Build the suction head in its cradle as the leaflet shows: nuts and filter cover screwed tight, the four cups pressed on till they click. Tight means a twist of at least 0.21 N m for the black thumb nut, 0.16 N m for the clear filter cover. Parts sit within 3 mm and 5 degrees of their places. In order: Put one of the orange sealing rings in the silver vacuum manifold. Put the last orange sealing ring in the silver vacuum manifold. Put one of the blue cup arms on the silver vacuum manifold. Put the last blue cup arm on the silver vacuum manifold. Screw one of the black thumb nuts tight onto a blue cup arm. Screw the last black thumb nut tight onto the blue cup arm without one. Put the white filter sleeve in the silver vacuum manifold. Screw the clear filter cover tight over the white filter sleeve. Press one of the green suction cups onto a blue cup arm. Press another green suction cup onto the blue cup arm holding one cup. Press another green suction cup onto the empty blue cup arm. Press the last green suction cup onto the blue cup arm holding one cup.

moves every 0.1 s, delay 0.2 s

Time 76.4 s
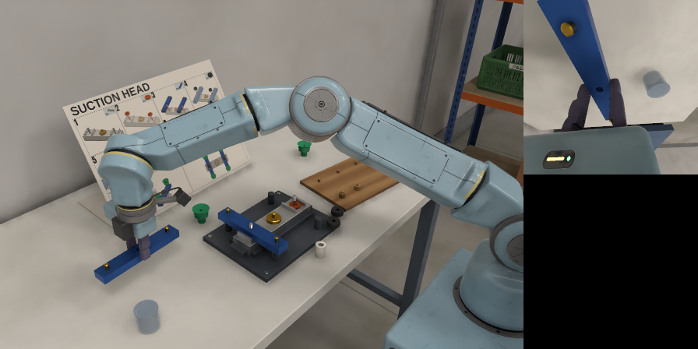C532 R444649425500600500568500427029e524577442

R547489530500531500500
R549489531500530499500
R550491532500529499500e541469516
R550493533500529500500e542471514
R549493532500529500500e540474508
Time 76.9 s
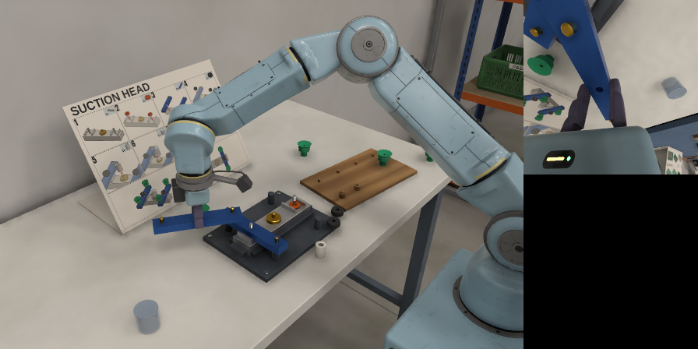C532 R470644441500600500513500401029e546557453

R547494531500529499500e537476504
R544494531500529499500
R543493530500530500500
R543494529500530500500
R539500527500525500500
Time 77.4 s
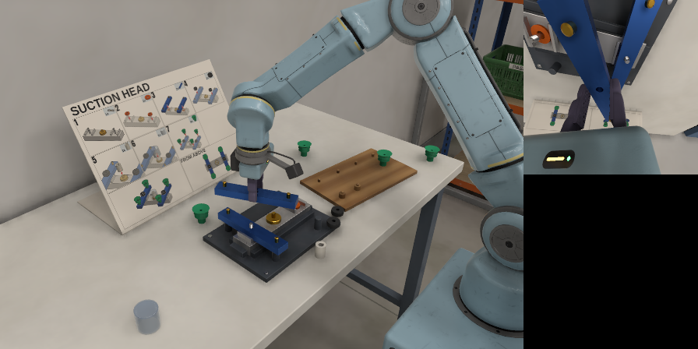C532 R496640458500600500459500409029e566544454

R531508524500518499500
R517515515500508499500
R507517507
R502511502500500500500
R500503500
